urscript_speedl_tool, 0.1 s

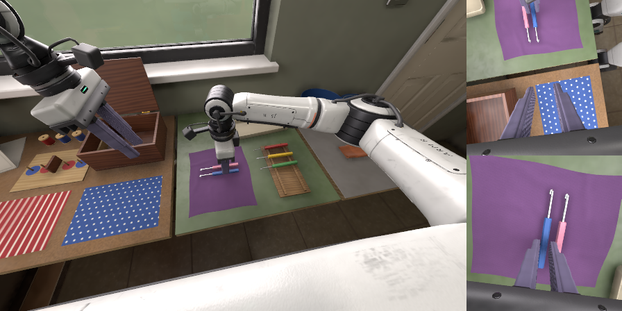R -29 461 305, 0 100 0, -17 0 99, 16. L -251 295 258, 20 98 4, 17 1 -99, 32. Base. Head -10 52. Camera 497, 0 79 62, 100 0 0

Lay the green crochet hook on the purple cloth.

speedl(in_tool([-0.086, -0.004, -0.071, 0.04, 0.01, 0.00]), a=5) # right
rq_move(211) # right
speedl(in_tool([0.000, 0.000, 0.000, 0.00, 0.00, 0.00]), a=5) # left
rq_move(191) # left
set_base([0.000, 0.000, 0.00])
set_head([0.00, 0.00])
